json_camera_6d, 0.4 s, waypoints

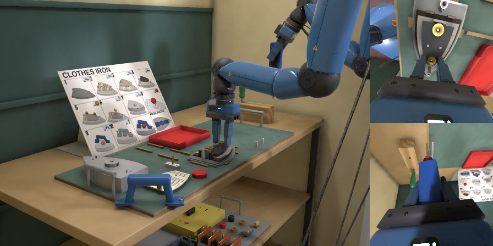R 339 -256 1513, -46 78 44, -44 23 -87, 46. L 118 54 1246, -1 97 25, -81 -16 57, 30. Base. Camera 427, 1 -97 -26
{"right": {"position": [0.339, -0.256, 1.513], "rotation": [0.772, 0.589, -0.241, -0.444, 0.228, -0.866], "gripper": 0.046}, "left": {"position": [0.118, 0.054, 1.246], "rotation": [-0.592, 0.200, -0.781, -0.806, -0.157, 0.571], "gripper": 0.030}, "base": [0.000, 0.000, 0.000]}

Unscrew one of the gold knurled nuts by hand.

{"right": {"position": [0.339, -0.257, 1.512], "rotation": [0.772, 0.589, -0.240, -0.444, 0.229, -0.866], "gripper": 0.036}, "left": {"position": [0.118, 0.054, 1.246], "rotation": [-0.585, 0.201, -0.786, -0.811, -0.155, 0.564], "gripper": 0.000}, "base": [0.000, 0.000, 0.000]}
